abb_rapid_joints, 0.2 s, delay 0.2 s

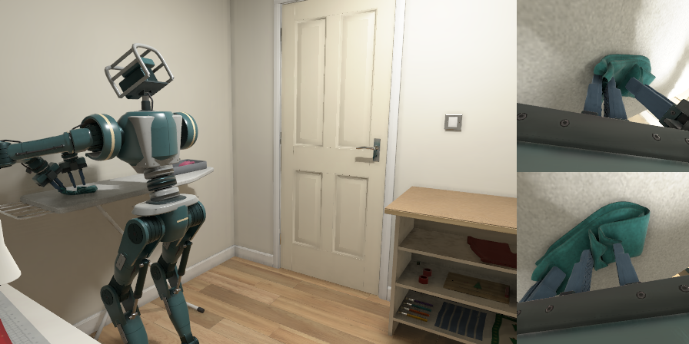R joints 87 -13 -94 66 -89 97 -79, 407 115 926, -7 -18 -98, -37 -91 19, 30. L joints 71 65 -83 108 109 -61 33, 421 190 914, -1 -58 -82, -1 -82 58, 5. Torso joints 396. Base. Camera -1246 1024 1286, 55 -81 -18, -83 -56 0
T_ROB_R: MoveAbsJ [87.0,-13.4,-94.1,65.9,-89.3,96.6,-78.5], vmax, fine, tool0;
T_ROB_R: g_MoveTo 30.0;
T_ROB_L: MoveAbsJ [71.0,64.6,-82.8,107.8,108.6,-61.1,33.3], vmax, fine, tool0;
T_ROB_L: g_MoveTo 5.2;
Set_torso [395.6];
Set_base [0.0,0.0,0.0];

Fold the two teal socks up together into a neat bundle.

T_ROB_R: MoveAbsJ [91.0,1.8,-88.7,90.4,-87.8,95.5,-68.9], vmax, fine, tool0;
T_ROB_R: g_MoveTo 50.1;
T_ROB_L: MoveAbsJ [71.8,63.4,-83.9,109.5,104.9,-61.3,36.9], vmax, fine, tool0;
T_ROB_L: g_MoveTo 6.3;
Set_base [-0.1,0.0,0.0];
